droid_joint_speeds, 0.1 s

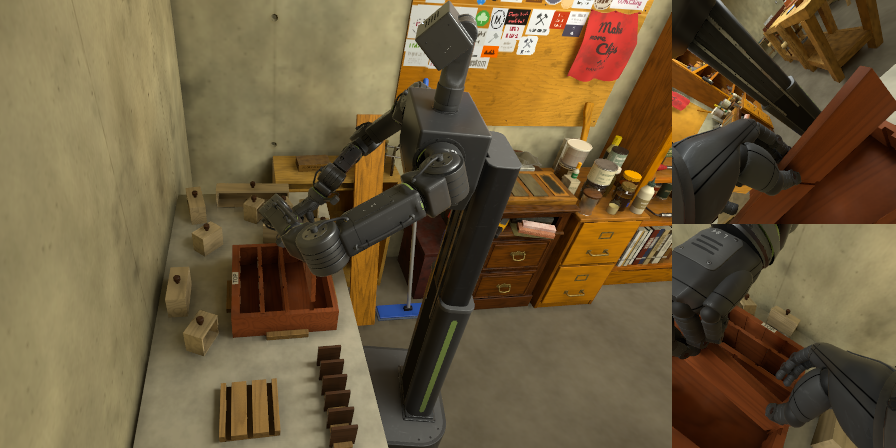R joints 28 39 -68 122 14 -63 68, 394 -35 160, -6 26 -96, 97 23 0, 30, tips 12 18 105, 20 60 105, 5 61 105, -8 34 55, -18 33 50. L joints 66 31 -97 93 106 -81 -110, 360 80 165, -1 -5 -100, 98 22 -2, 7, tips 14 -26 105, 22 -45 105, 6 -46 106, -8 -36 47, -19 -35 42. Torso joints 940. Base. Camera 338 1079 1068, -3 -79 -61, -100 -2 9

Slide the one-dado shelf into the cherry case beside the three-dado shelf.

[-0.02, -0.01, -0.06, -0.12, -0.07, 0.13, 0.03, 0.62, 0.000, 0.000, 0.000, 0.000, 0.000, 0.000, 0.000, 0.000, 0.000, 0.000, 0.000, 0.000, 0.000, 0.000, 0.000, 0.00, 0.00, 0.00, 0.00, 0.00, 0.00, 0.00, 1.00, 0.000, 0.000, 0.000, 0.000, 0.000, 0.000, 0.000, 0.000, 0.000, 0.000, 0.000, 0.000, 0.000, 0.000, 0.000, 0.000, 0.000, 0.000, 0.00]
